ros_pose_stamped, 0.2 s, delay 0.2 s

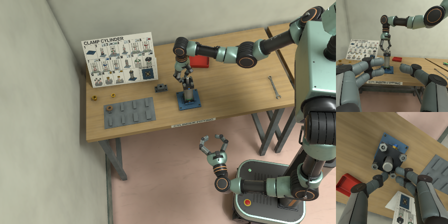R 624 -260 1042, 0 0 -100, 62 78 0, 15, tips 0 -16 145, 12 16 146, -12 15 147. L 422 95 1080, 37 -92 11, -93 -37 0, 29, tips 0 24 129, 12 -23 131, -12 -23 131. Base. Camera 371 761 2317, 19 -52 -84, -97 -21 -9
right_pose: {position: {x: 0.6238, y: -0.2602, z: 1.0421}, orientation: {x: 0.330, y: 0.944, z: 0.001, w: 0.000}}
right_gripper: {position: 0.0146}
right_thumb: {thumb_x: 0.0000, thumb_y: -0.0165, thumb_z: 0.1455}
right_index: {index_x: 0.0115, index_y: 0.0155, index_z: 0.1464}
right_middle: {middle_x: -0.0115, middle_y: 0.0150, middle_z: 0.1469}
left_pose: {position: {x: 0.4220, y: 0.0947, z: 1.0802}, orientation: {x: 0.554, y: -0.375, z: 0.615, w: 0.418}}
left_gripper: {position: 0.0293}
left_thumb: {thumb_x: 0.0000, thumb_y: 0.0235, thumb_z: 0.1292}
left_index: {index_x: 0.0115, index_y: -0.0230, index_z: 0.1306}
left_middle: {middle_x: -0.0115, middle_y: -0.0227, middle_z: 0.1305}
base: {forward: 0.0000, left: 0.0000, turn_left: 0.000}

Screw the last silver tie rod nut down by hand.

right_pose: {position: {x: 0.6239, y: -0.2614, z: 1.0428}, orientation: {x: 0.126, y: 0.992, z: 0.001, w: -0.001}}
right_gripper: {position: 0.0148}
right_thumb: {thumb_x: 0.0000, thumb_y: -0.0169, thumb_z: 0.1452}
right_index: {index_x: 0.0115, index_y: 0.0154, index_z: 0.1464}
right_middle: {middle_x: -0.0115, middle_y: 0.0149, middle_z: 0.1469}
left_pose: {position: {x: 0.4220, y: 0.0945, z: 1.0803}, orientation: {x: 0.553, y: -0.375, z: 0.615, w: 0.418}}
left_gripper: {position: 0.0290}
left_thumb: {thumb_x: 0.0000, thumb_y: 0.0236, thumb_z: 0.1292}
left_index: {index_x: 0.0115, index_y: -0.0224, index_z: 0.1308}
left_middle: {middle_x: -0.0115, middle_y: -0.0226, middle_z: 0.1301}
base: {forward: 0.0001, left: 0.0000, turn_left: 0.000}
